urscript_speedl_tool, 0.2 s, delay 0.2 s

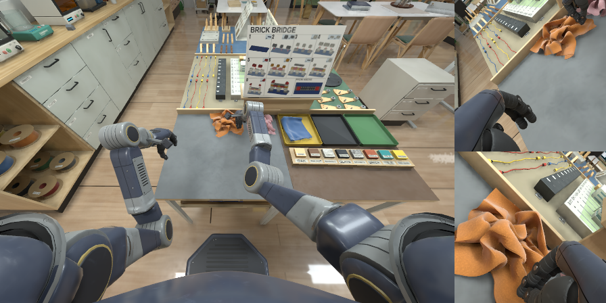R 67 608 602, 0 100 1, -21 -1 98, 0, tips 15 49 123, 23 47 124, 7 49 125, -10 41 62, -21 40 56. L -236 500 364, -1 100 0, -20 0 -98, 55, tips 15 -12 124, 24 -82 125, 6 -82 125, -10 -40 66, -21 -40 59. Base. Head 0 54. Camera 643, 0 81 58, 100 0 0

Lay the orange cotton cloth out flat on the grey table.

speedl(in_tool([-0.014, 0.022, 0.046, 0.00, 0.00, 0.09]), a=5) # right
rq_move(158) # right
set_thumb([-0.001, -0.021, -0.001]) # right
set_index([-0.001, 0.028, -0.004]) # right
set_middle([-0.010, 0.017, -0.005]) # right
set_ring([0.000, 0.000, 0.000]) # right
set_little([0.000, 0.000, 0.000]) # right
speedl(in_tool([0.000, 0.000, 0.000, 0.00, 0.00, 0.00]), a=5) # left
rq_move(109) # left
set_thumb([0.000, 0.000, 0.000]) # left
set_index([0.000, 0.000, 0.000]) # left
set_middle([0.000, 0.000, 0.000]) # left
set_ring([0.000, 0.000, 0.000]) # left
set_little([0.000, 0.000, 0.000]) # left
set_base([0.000, 0.000, 0.00])
set_head([0.00, 0.00])
